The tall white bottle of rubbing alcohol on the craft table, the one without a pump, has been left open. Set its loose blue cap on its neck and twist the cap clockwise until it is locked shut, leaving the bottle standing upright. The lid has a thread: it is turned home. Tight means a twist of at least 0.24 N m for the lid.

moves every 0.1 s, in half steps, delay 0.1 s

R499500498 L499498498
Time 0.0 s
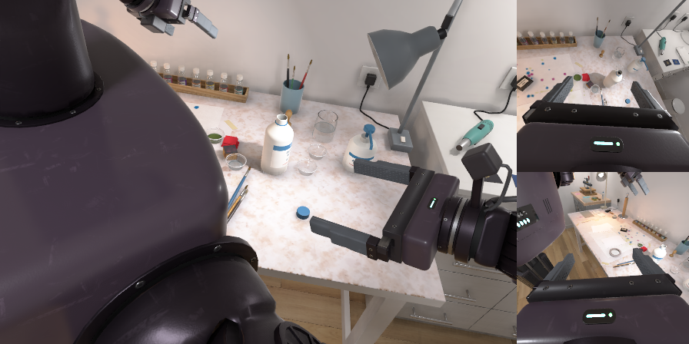C542 R535577328425532558557488581110e565569213 L475575439552564556583476450110e372553380

R499502498 L499502498
R498512497e501514502 L498512497e501512502
R498524497e501528502 L498524497e501528502
R499536498e501536502 L499534498e501536502
R499544498e500540500 L499544498e499536498
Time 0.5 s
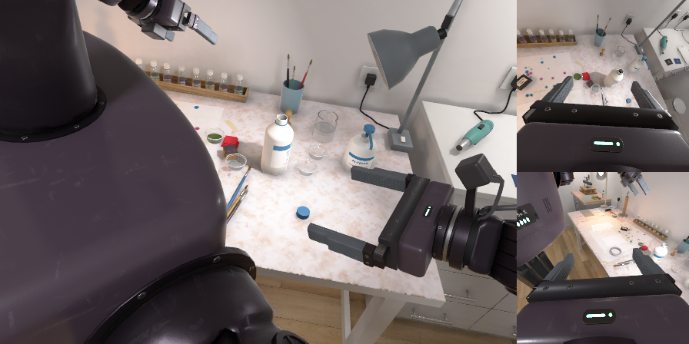C542 R535583328425532558557488581110e565574213 L475581439552564556583476450110e372558380

R499548498e500544500 L499548498e499540498
R498546497e501546502 L499544498e501544502
R499540498e501544502 L499540498e501542502
R499542498e501544502 L499542498e501542502
R499542498e501544502 L498542497e501544502
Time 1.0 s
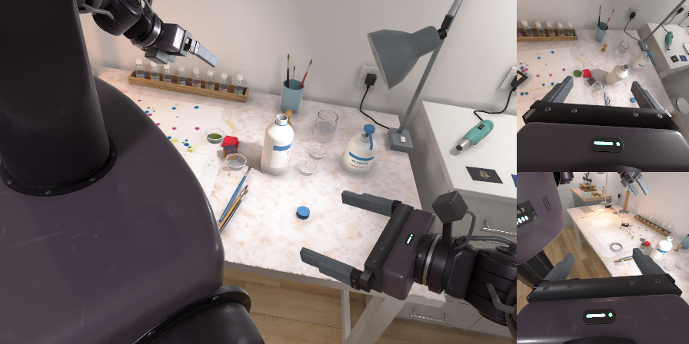C542 R535597328425532558557488581110e565587213 L475595439552564556583476450110e371569379

R498544497e500544500 L498542497e501544502
R498542497e501544502 L499540498e501544502
R499538498e501542502 L499538498e502540503
R499540498e501544502 L499542498e501540502
R499544498e501546502 L499544498e501544502
